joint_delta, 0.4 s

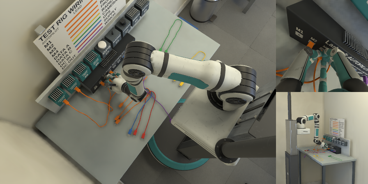R joints -27 74 112 25 -62 111, 580 160 904, 84 0 -55, -17 -95 -26, 6, tips 0 -9 142, 8 -2 141, 5 8 142, -4 14 144, -11 -11 144. Torso joints 918. Base. Camera 192 420 2126, 16 -24 -96, -79 -61 2

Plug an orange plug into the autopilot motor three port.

R513482485499554483505t500516488i477507480m485479480r514472476l527518476 B500500500
